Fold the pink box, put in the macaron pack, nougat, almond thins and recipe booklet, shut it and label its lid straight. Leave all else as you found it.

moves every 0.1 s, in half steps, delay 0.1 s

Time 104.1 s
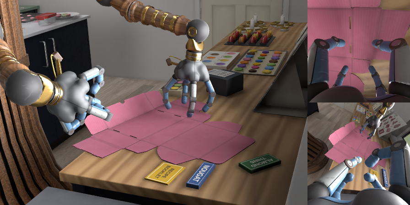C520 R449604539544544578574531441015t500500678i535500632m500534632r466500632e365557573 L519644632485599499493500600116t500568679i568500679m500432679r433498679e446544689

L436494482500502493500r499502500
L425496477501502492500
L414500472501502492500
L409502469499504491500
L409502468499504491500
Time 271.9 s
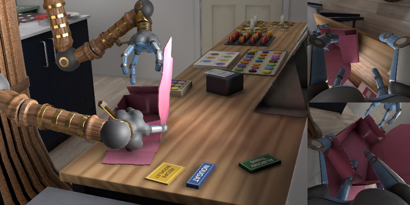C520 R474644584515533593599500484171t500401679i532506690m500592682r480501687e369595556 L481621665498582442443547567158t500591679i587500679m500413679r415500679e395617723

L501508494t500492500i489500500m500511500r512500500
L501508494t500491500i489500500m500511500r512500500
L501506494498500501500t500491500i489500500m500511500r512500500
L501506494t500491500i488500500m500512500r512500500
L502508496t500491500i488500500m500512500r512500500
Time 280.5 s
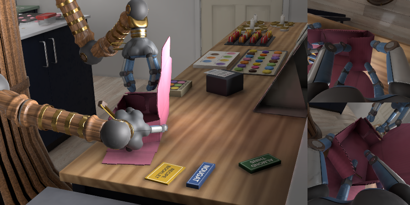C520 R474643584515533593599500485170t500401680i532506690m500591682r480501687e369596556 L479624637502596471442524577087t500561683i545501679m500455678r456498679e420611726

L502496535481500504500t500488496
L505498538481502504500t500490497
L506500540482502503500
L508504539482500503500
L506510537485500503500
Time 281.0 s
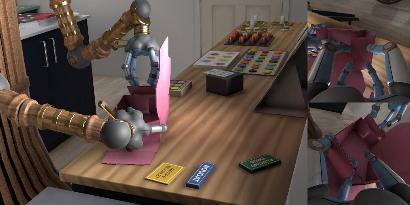C520 R474643584515533593599500485171t500399680i532506690m500590682r480501687e369595556 L480623646499589454441537572071t500546679i544500679m500455678r456500679e406615726

L502518535487502502500
L502524530487502502500
L502528523490500502500
L501530512493500500500
L500530503496500501500i500501499
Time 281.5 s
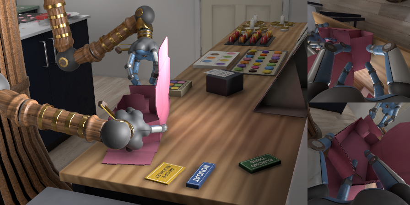C520 R474643584515533593599500485171t500399680i532506690m500590682r480501687e370595556 L481627654497581442441545567070t500545679i545500679m500455678r456500679e394617722

L502530499
L500526497500500500500
L498520494499500498500i500501500
L497512495
L498506497
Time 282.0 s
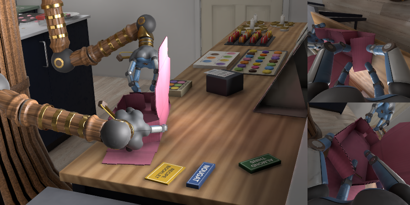C520 R474643584515533593599500485171t500399680i532506690m500590682r480501687e370595556 L481635654496579439441547566070t500545679i545500678m500455678r456500679e390617720

hold
hold
L498500501
L498494501
L498482501
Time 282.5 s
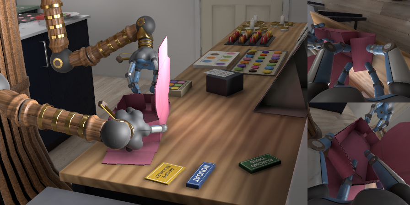C520 R474643584515533593599500484171t500399680i532506690m500589682r480501687e370595556 L481635653496580439441547566070t500545679i545500679m500455678r456500679e389617719

L497470502
L497462502
L500460503
L501462504i500499500
L502474506497502500500
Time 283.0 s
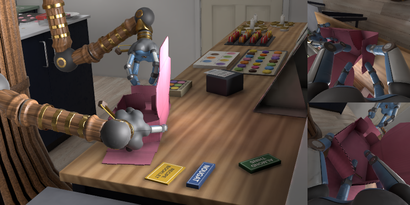C520 R474643584515533593599500484171t500399680i532506690m500590682r480500687e369595556 L481626654497580440441547566070t500545679i545501679m500455678r456500679e393617722

L501488509493502500500
L501498516488502504500
L503506525483502504500
L503510529480500502500
L502514530480500502500
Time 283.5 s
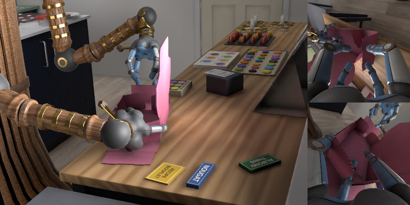C520 R474643584515533593599500484171t500399680i532506690m500590682r480500687e369595556 L481624658495573432441553561070t500545679i545500679m500455678r456500679e393617722

L501518526481502504500
L504524519481502504500
L503530515482500503500
L499534513484502501500
L500532510487502502500
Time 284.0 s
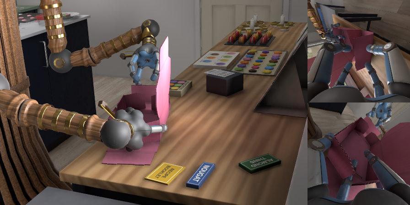C520 R474643584515533593599500484171t500399680i532506690m500590682r480500687e369595556 L482630663492559419440562551070t500545679i545500679m500455678r456500679e388617720

L500526507490500502500
L501518504
L500508503497500500500
hold
hold
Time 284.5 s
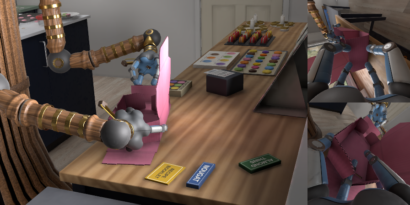C520 R474643584515533593599500484171t500399680i532506690m500590682r480500687e369595556 L482635664491552415440565546070t500545679i545500679m500455678r456500679e386617719

L500500500
Rt500497501m500507500r500501500
Rt500500502m500509499r499500500
Rt500502503m500511498r499500500
Rt500499501m499510498
Rt500494499
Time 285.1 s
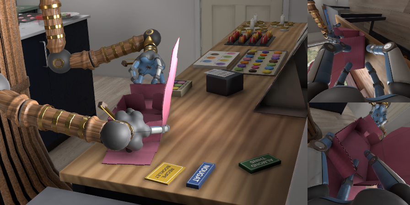C520 R474644584514533593599500485182t500397681i532506690m501599680r487501684e370595556 L482635664491553415440565547070t500545679i545500679m500455678r456500679e386617719

Rt500487496m499502501
Rt500481492m500498502
hold
hold
hold
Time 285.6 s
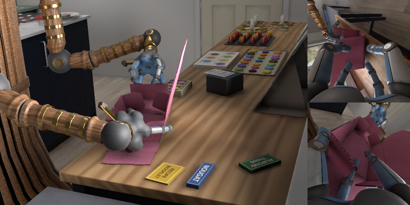C520 R474644584514532594599500485195t500379675i532506690m499608680r488501684e370595556 L482635664491553415440565547070t500545679i545500679m500455678r456500679e386617719

hold
L497504502500496500500
L495508503498494501500e486498480
L492510503496490501500
L491512504496488501500
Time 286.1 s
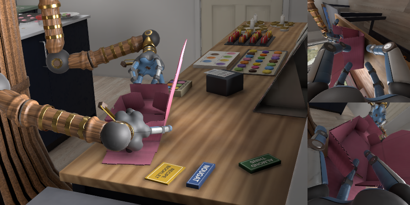C520 R474644584514532594599500485195t500377673i532506690m499607680r488501684e370595556 L482636664493552415439565545070t500545679i545500679m500455678r456500679e384617717

L488514504494486502500
L491514504494484502500
L494514502494484502500
L494512499494486502500
L494508499496488501500
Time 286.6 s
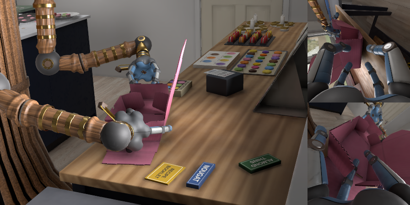C520 R474644584514532594599500485195t500377673i532506690m500607680r488501684e370595556 L480640665504547412432566532070t500545679i545500679m500455678r456500679e375616708

L495502496496490501500
L496500488497494500500
L497502478
L497500475
L497498475500502500500
